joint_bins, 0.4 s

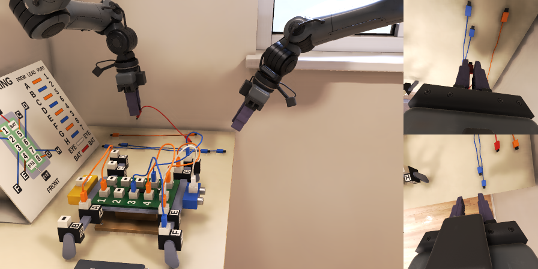R joints 57 21 -95 89 -44 -14 54, 398 63 115, 0 50 -87, 100 0 0, 32. L joints 29 46 -33 77 -83 -30 9, 458 374 117, 0 -12 -99, 100 1 0, 13. Torso joints 607. Base. Camera -628 34 504, 92 12 -38, 13 -99 0

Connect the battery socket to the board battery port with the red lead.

128 128 128 128 128 128 128 87 134 143 114 137 137 173 132 0 129 128 128 128
